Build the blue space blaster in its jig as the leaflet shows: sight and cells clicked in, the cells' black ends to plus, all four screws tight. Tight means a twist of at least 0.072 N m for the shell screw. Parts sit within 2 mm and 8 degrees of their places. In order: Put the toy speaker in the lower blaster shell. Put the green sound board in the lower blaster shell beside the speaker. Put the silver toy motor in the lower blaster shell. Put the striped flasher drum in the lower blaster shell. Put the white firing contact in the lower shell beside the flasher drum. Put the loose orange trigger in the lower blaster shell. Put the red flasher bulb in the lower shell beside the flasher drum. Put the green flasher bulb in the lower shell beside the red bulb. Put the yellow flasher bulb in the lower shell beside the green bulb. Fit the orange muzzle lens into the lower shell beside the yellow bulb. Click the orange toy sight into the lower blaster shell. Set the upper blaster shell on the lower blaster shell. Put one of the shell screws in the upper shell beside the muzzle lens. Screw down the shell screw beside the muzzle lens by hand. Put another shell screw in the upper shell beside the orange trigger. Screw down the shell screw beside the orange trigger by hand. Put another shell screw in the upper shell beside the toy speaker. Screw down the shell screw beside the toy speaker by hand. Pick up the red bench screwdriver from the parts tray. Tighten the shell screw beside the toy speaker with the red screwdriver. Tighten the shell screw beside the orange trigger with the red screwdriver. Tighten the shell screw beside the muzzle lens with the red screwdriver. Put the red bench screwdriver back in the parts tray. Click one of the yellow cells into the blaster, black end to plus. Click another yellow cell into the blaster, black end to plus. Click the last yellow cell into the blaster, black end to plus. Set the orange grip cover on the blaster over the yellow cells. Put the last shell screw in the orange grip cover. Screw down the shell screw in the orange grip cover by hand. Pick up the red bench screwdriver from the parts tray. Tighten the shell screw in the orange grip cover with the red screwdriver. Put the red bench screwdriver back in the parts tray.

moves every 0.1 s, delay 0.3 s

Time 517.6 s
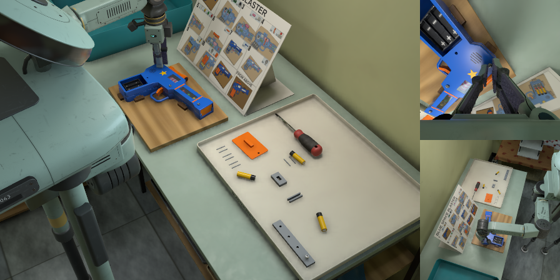C545 R456724573500600500509500600008e393665508

R498501497500558500500
R498501498500560500500
R497501499500560500500
R497501499500560500500e495516502
R497501500500560500500
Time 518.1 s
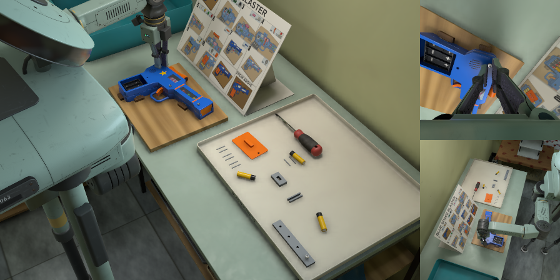C545 R455724572500600500563500578008e391668508

R497501501500561500500
R497501502500561500500
R498501503500560500500
R499501503500559500500
R499501504500560500500
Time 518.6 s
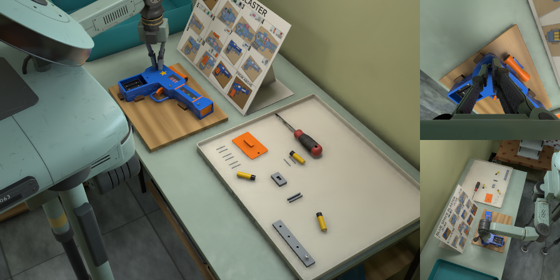C545 R453724571499600500598501481008e389675509

R500501504500559500500
R501501504500559500500
R502501504500560500500
R503501504499560500500
R503501503499559500500e504493501
